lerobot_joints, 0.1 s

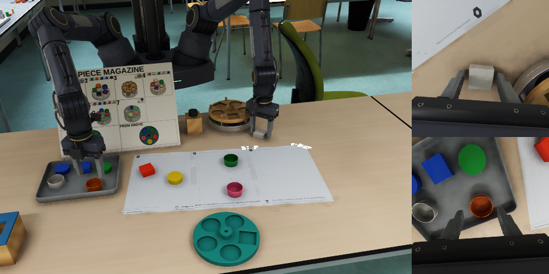R joints 19 65 19 59 -43 61 -144, 619 -291 66, 0 0 -100, 42 91 0, 59. L joints 14 52 -6 94 -29 31 -41, 481 313 21, 0 0 -100, -75 -66 0, 56. Torso joints 530. Base. Camera 1547 -141 722, -83 19 -53, 24 97 -3
{"right_j1.pos": 19.3, "right_j2.pos": 64.9, "right_j3.pos": 19.3, "right_j4.pos": 58.9, "right_j5.pos": -43.2, "right_j6.pos": 61.2, "right_j7.pos": -143.6, "right_grip.pos": 54, "left_j1.pos": 14.0, "left_j2.pos": 52.3, "left_j3.pos": -6.0, "left_j4.pos": 94.1, "left_j5.pos": -28.8, "left_j6.pos": 30.7, "left_j7.pos": -41.3, "left_grip.pos": 51, "t1.pos": 530.4, "forward.pos": 0.0, "left.pos": 0.0, "turn_left.pos": 0.0}

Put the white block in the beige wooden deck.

{"right_j1.pos": 19.3, "right_j2.pos": 64.9, "right_j3.pos": 19.3, "right_j4.pos": 58.8, "right_j5.pos": -43.2, "right_j6.pos": 61.2, "right_j7.pos": -143.6, "right_grip.pos": 54, "left_j1.pos": 14.0, "left_j2.pos": 52.3, "left_j3.pos": -6.0, "left_j4.pos": 94.2, "left_j5.pos": -28.8, "left_j6.pos": 30.7, "left_j7.pos": -41.3, "left_grip.pos": 48, "t1.pos": 530.4, "forward.pos": 0.0, "left.pos": 0.0, "turn_left.pos": 0.0}
